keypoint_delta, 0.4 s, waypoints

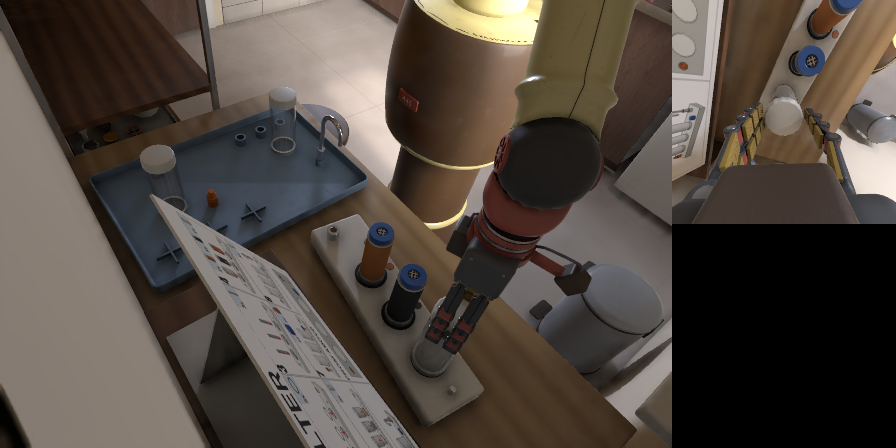R 206 528 289, 0 100 0, 53 0 85, 66. Base. Camera 720, 6 77 64, 100 -8 0

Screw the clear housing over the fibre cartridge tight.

R500500499527500513473500489 B500500500
